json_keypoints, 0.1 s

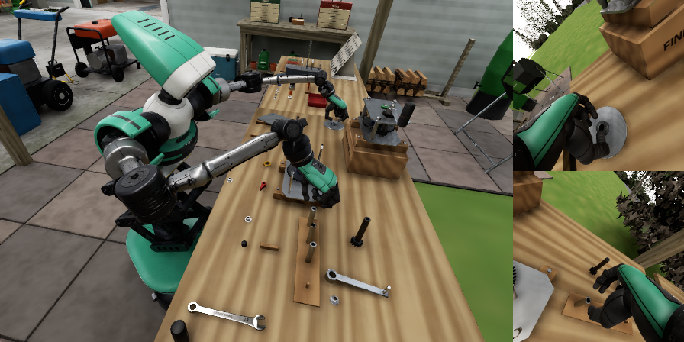R 662 -158 965, 0 1 -100, 100 0 0, 32, tips 15 23 124, 23 70 125, 6 70 125, -10 40 66, -22 39 60. L 649 528 871, 0 0 -100, -99 -17 0, 14, tips 17 -27 106, 18 -68 107, 6 -44 74, -10 -40 66, -21 -39 60. Base. Camera 662 -687 1447, -24 74 -62, 93 35 5
{"right": {"points": [662.2, -159.2, 1085.4, 636.2, -158.5, 965.4, 688.2, -158.4, 965.4], "thumb": [15.0, 23.3, 123.9], "index": [23.4, 70.4, 125.5], "middle": [6.0, 70.3, 124.9], "ring": [-9.9, 40.4, 66.4], "little": [-21.6, 39.2, 59.8]}, "left": {"points": [648.7, 527.9, 990.6, 632.2, 525.3, 870.6, 666.0, 531.1, 870.7], "thumb": [17.4, -26.6, 106.3], "index": [17.5, -67.7, 107.5], "middle": [6.3, -43.8, 74.2], "ring": [-10.0, -39.7, 66.2], "little": [-21.2, -39.2, 59.8]}, "base": [0.0, 0.0, 0.000]}

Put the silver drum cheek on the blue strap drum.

{"right": {"points": [662.3, -159.2, 1085.4, 636.1, -158.5, 965.4, 688.3, -158.3, 965.4], "thumb": [15.1, 23.0, 124.0], "index": [23.4, 70.3, 125.5], "middle": [6.0, 71.0, 125.0], "ring": [-9.9, 40.4, 66.5], "little": [-20.5, 39.2, 59.4]}, "left": {"points": [648.0, 529.7, 990.1, 628.3, 526.5, 870.0, 668.4, 533.5, 870.2], "thumb": [16.4, -20.6, 106.3], "index": [16.5, -73.7, 107.5], "middle": [6.3, -43.1, 73.6], "ring": [-10.1, -39.7, 66.3], "little": [-21.4, -39.5, 59.9]}, "base": [0.1, 0.0, 0.000]}
